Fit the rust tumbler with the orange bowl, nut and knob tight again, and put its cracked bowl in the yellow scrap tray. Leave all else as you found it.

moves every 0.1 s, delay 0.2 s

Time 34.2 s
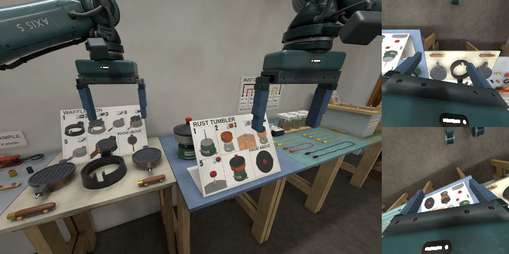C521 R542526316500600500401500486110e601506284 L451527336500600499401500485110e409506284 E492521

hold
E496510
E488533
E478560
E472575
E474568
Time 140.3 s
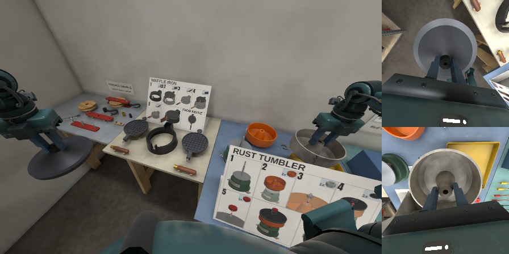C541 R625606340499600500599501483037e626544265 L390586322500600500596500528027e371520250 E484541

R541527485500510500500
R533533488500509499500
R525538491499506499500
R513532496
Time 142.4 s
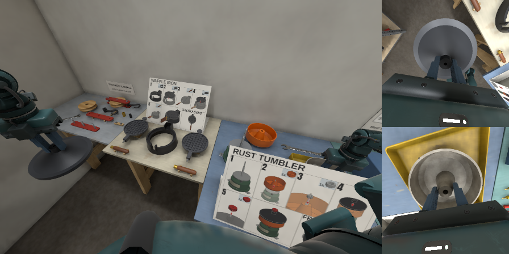C541 R644641333499600500595500468037e624545273 L390587322500600500596500528027e371520250 E484541

hold
hold
hold
hold
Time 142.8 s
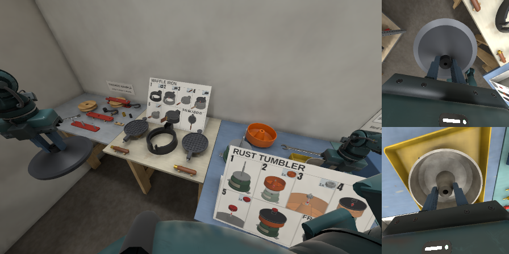C541 R644642333500600500595500468036e624545274 L390587322500600500596500528027e371520250 E484541

R500501499501499500520
R500500499
R500499499500500500500
hold
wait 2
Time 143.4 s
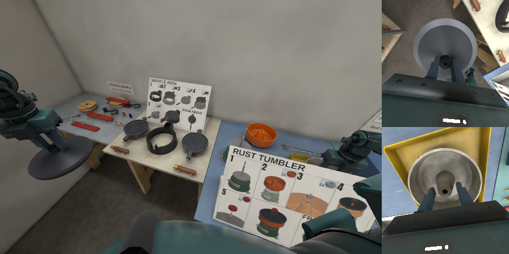C541 R644641333500600500595500468057e624545273 L390587322500600500596500528027e371520250 E484541

R500488500500500500488
R500475501
R497467505500501500500
R493466512501502500500
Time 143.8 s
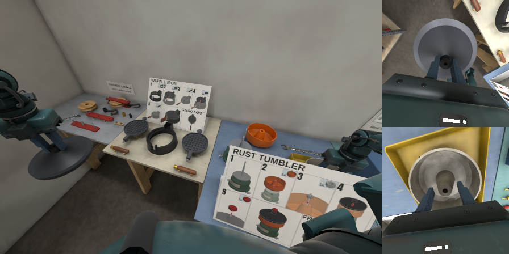C541 R644636333500600500595500468044e625545269 L390587322500600500596500528027e371520250 E484541

R487477525502504499500
R481490538503507498500
R478498545503508497500
R476501547504509497500
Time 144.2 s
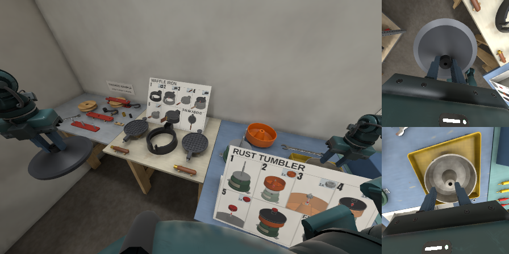C541 R640626341501600503593500464044e625544273 L390587322500600500596500528027e371520250 E484541

R476502547504509497500
R476502547504508497500
R476501547505508498500
R476501547505508498500e475501538
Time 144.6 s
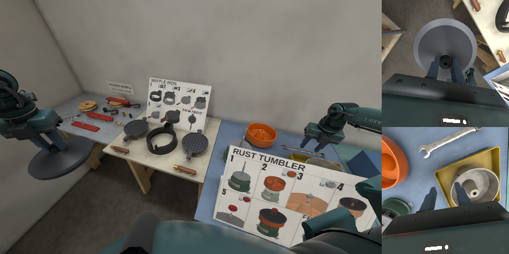C541 R628627364507599508587498450044e618545290 L390587322500600500596500528027e371520250 E484541

R477503545505509497500
R479504542505508497500
R486509528504507498500
R494512514503505499500
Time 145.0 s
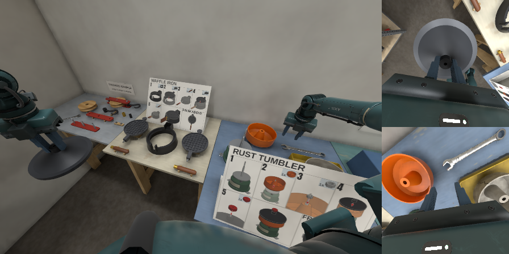C541 R619628382511598513580499440044e605547306 L390587322500600500596500528027e371520250 E484541

R498511506
R499506503
R499502501501500500500
hold
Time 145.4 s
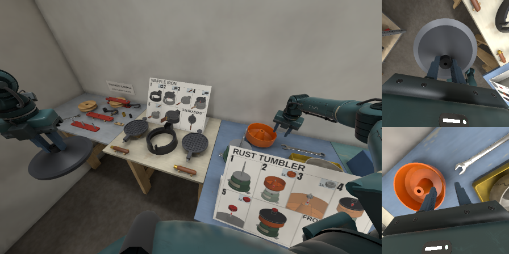C541 R615632388513598516577500436044e601550310 L390587322500600500596500528027e371520250 E484541

hold
hold
hold
R500510502500500500490
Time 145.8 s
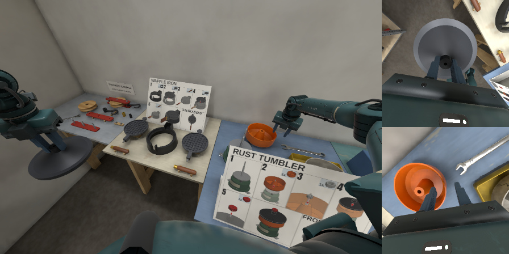C541 R615632388513598516577500436044e601550309 L390587322500600500596500528027e371520250 E484541

R499520503
R499525503
R499524502
R500520500
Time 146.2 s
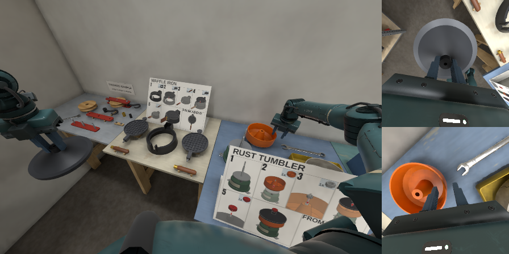C541 R615640389513598516577500436034e597555312 L390587322500600500596500528027e371520250 E484541

R500515500
R500510500
R500507501
hold
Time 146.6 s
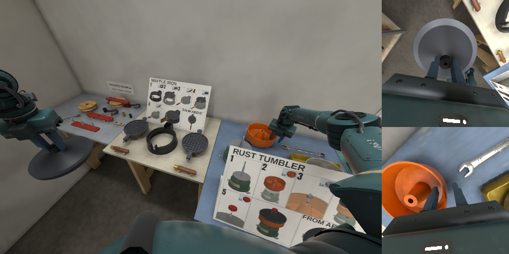C541 R615647389513598516577500436034e593560314 L390587322500600500596500528027e371520250 E484541

hold
hold
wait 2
R499500499500500500466
R499501499
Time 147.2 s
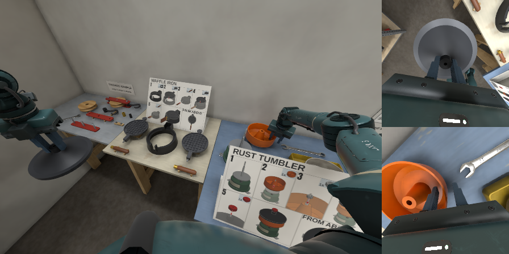C541 R615648389513598516576500436034e593561314 L390587322500600500596500528027e371520250 E484541

hold
hold
R499500500
R499498500
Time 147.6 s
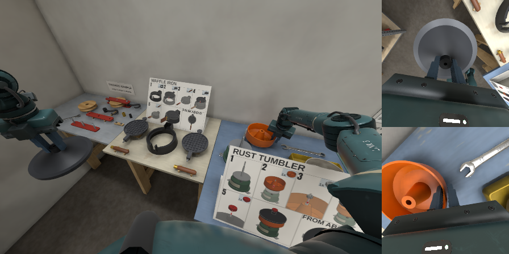C541 R615648389513598516576501436004e593561314 L390587322500600500596500528027e371520250 E484541

R499487499
R500473499
R500459499500499500500
R498450499500497500500
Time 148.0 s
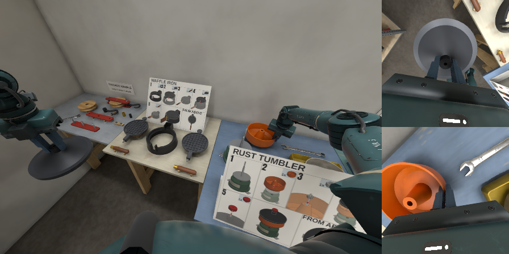C541 R615642388514598516577500436004e596556312 L390587322500600500596500528027e371520250 E484541

R497447501500488501500
R497448503500480501500
R495449504500476501500
R493449505500475500500e507481493 Le500500500
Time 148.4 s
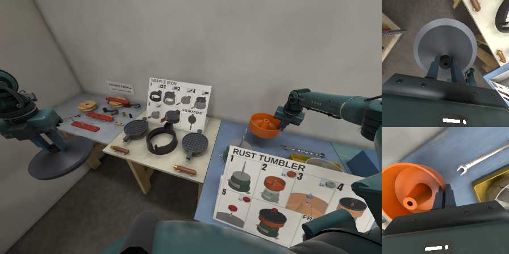C541 R614617389510598518589499454004e604545307 L390587322500600500596500528027e371520250 E484541

R490449505500475500500e504483494
R486452503500475501500e502485497
R479458500500473501500
R471464496500471501500
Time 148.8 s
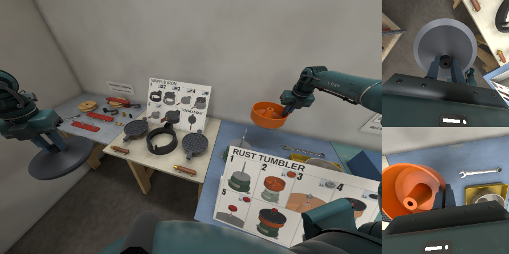C541 R609598391503598520599499487004e607538305 L390587322500600500596500528027e371520250 E484541

R463475490500472500500
R458486486500473500500
R454494483500474501500
R452498481500475502500
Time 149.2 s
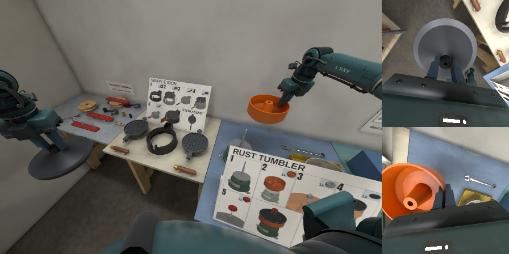C541 R594587387495598520595499530004e609535302 L390587322500600500596500528027e371520250 E484541

R454500481500477501500
R458502483499480501500
R471506488499486501500e499499501
R485511494499493501500e499499501
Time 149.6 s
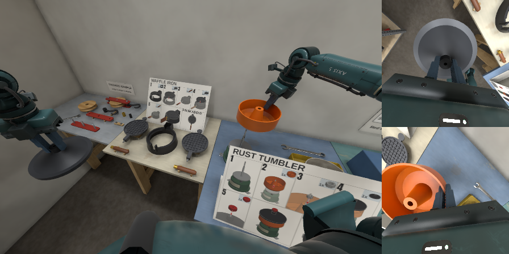C541 R573587378488598516578499563004e610536300 L390587322500600500596500528027e371520250 E484541

R494509497
R497505498
hold
hold
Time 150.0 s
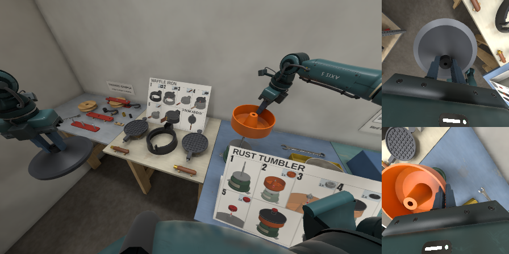C541 R570590377487598516575500566004e610536300 L390587322500600500596500528027e371520250 E484541

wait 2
R498504501498500502500
R497509502497500503500
R498511501
R499511500
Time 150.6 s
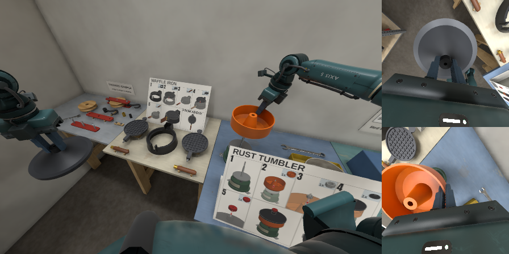C541 R570592378485598514575502566004e609536301 L390587322500600500596500528027e371520250 E484541

R500511499
R500510499
R500510500
R500511500
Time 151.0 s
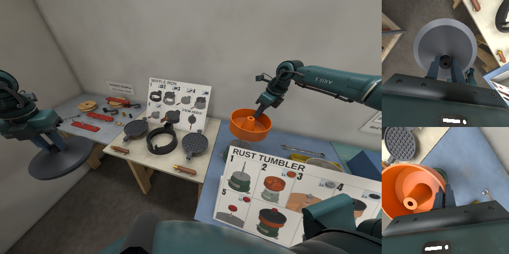C541 R569598378484598513575503566004e609537302 L390587322500600500596500528027e371520250 E484541

R500511499
R500510499
R500509499
R500508500
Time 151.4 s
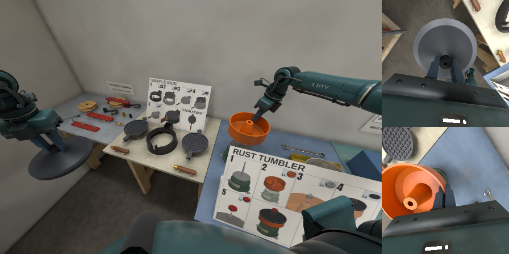C541 R569603378484598513575503566004e609539302 L390587322500600500596500528027e371520250 E484541

R500505500
R500503500
hold
hold
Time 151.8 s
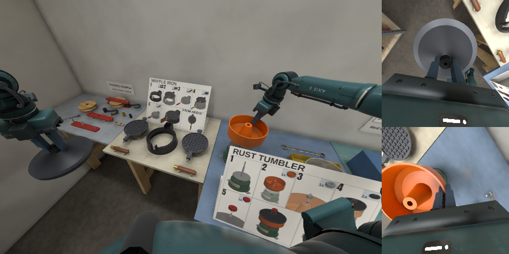C541 R569605378484598513575503566004e609540302 L390587322500600500596500528027e371520250 E484541

hold
R500508499
R500517499
R500523500
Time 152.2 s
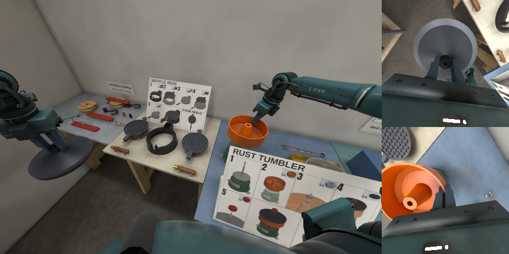C541 R569607378484598513575503566004e609540302 L390587322500600500596500528027e371520250 E484541

R500524500499499500500
R500524500
R500522499
R500516499
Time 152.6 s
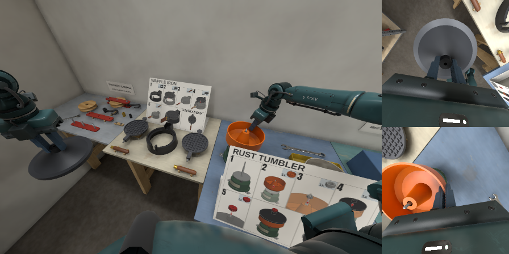C541 R569618378484598513575503566004e607543304 L390587322500600500596500528027e371520250 E484541

R500509500
R500505500
R500504499e499498501
R500503499
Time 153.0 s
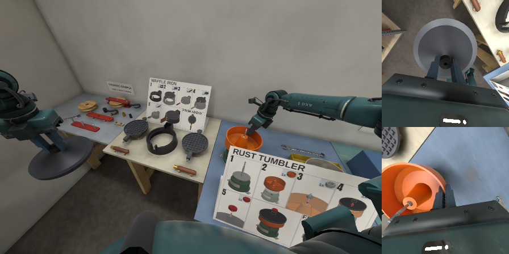C541 R569623378484598513575503566004e606545305 L390587322500600500596500528027e371520250 E484541

R500501499
hold
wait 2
R500501499500500500530
R500500499
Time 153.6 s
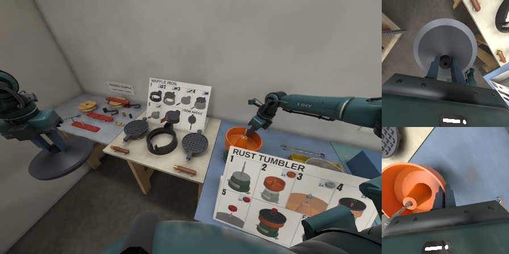C541 R569624378484598513575503566004e606544305 L390588322500600500596500528027e371520250 E484541

hold
hold
hold
hold
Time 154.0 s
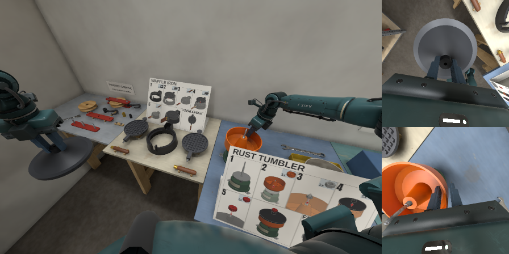C541 R569624378484598513575503566034e606544305 L390588322500600500596500528027e371520250 E484541

R500486500499500498500
R501472500497500496500
R501459499496500495500
R501451498495500495500
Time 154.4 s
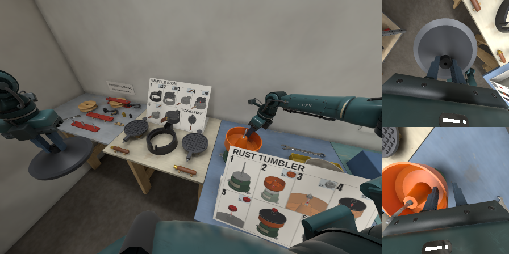C541 R569620378486598512575503566034e606542305 L390588322500600500596500528027e371520250 E484541

R502446498494500494500
R502447498494500494500e492480506
R504454493495502494500
R507464486496505495500
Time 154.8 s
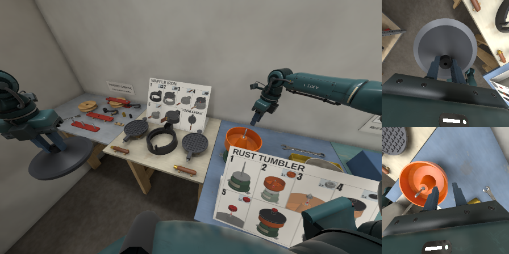C541 R570595377495600504575501566034e605535306 L390588322500600500596500528027e371520250 E484541

R513479475497510497500
R518491467499516499500
R520498462500519501500
R520500459500519501500
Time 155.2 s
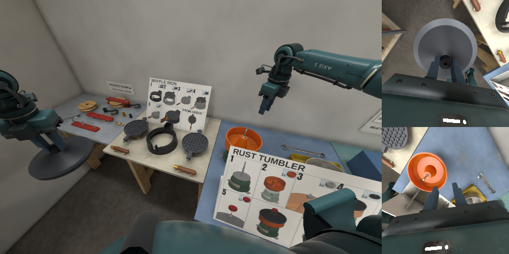C541 R576585367501600500584499554034e610533300 L390587322500600500596500528027e371520250 E484541

R520501459499518500500
R520501460499518500500
R517501467499515500500
R512501475499511500500
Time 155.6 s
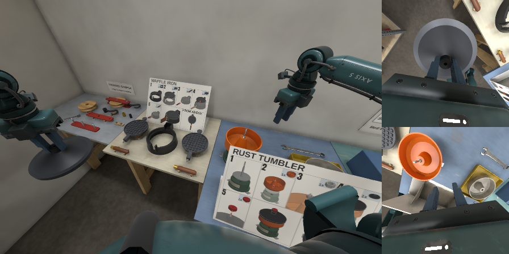C541 R585585349500600501596500528034e621539283 L390587322500600500596500528027e371520250 E484541

R506500487499506500500
R502500496
R500500500500500500500
hold
